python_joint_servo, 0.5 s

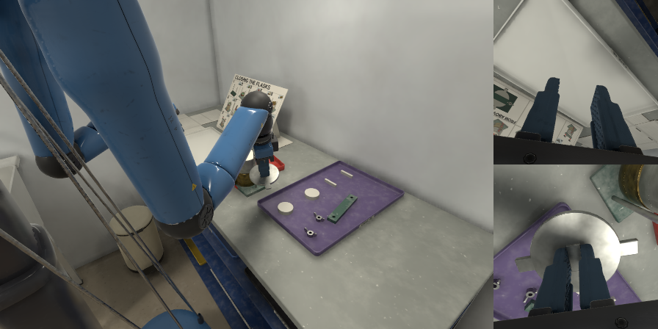R joints -21 4 107 2 -98 56, 472 -55 148, 20 11 -97, 54 82 20, 13. L joints 20 -15 131 0 -92 7, 398 332 190, 39 14 -91, -44 89 -6, 35. Torso joints 842. Base. Camera -2 -529 580, 56 65 -52, 73 -68 -6
right.servo_j([-0.371, 0.074, 1.860, 0.032, -1.709, 0.973])
right.gripper.move(0.013)
left.servo_j([0.353, -0.255, 2.283, 0.006, -1.598, 0.120])
left.gripper.move(0.035)
torso.move(0.842)
base.move(0.000, 0.000, 0.000)

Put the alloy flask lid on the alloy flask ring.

right.servo_j([-0.563, 0.109, 1.942, -0.015, -1.757, 1.679])
right.gripper.move(0.000)
left.servo_j([0.354, -0.253, 2.280, 0.007, -1.598, 0.120])
